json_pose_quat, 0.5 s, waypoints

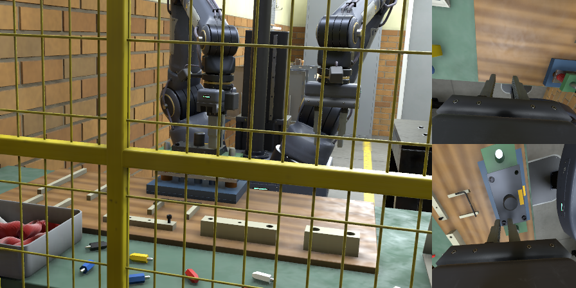R 413 -7 139, 0 0 -100, -99 16 0, 15. L 414 240 165, 0 0 -100, 0 -100 0, 37. Base. Camera 1566 296 376, -95 -25 -20, -26 96 4
{"right": {"position": [0.413, -0.007, 0.139], "rotation": [0.003, -0.649, 0.761, 0.000], "gripper": 0.015}, "left": {"position": [0.414, 0.240, 0.165], "rotation": [0.000, 1.000, 0.001, 0.001], "gripper": 0.037}, "base": [0.000, 0.000, 0.000]}

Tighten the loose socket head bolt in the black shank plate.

{"right": {"position": [0.414, -0.007, 0.139], "rotation": [0.000, -0.955, 0.297, -0.001]}, "left": {"position": [0.414, 0.239, 0.165], "rotation": [0.000, 1.000, -0.003, 0.000]}}
